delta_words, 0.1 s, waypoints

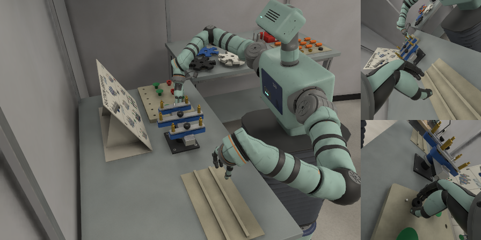R -25 733 1133, 0 100 0, -19 0 -98, 28, tips 13 20 105, 18 60 105, 3 60 105. L 110 611 585, -1 100 0, 31 0 -95, 36, tips 13 -15 104, 18 -64 105, 3 -63 105. Base. Camera 750, -2 58 81, 100 3 0

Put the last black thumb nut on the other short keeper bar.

R up 1 close 5t501504500i500498500m500498500 L right 0 close 1t500500500 B500499500
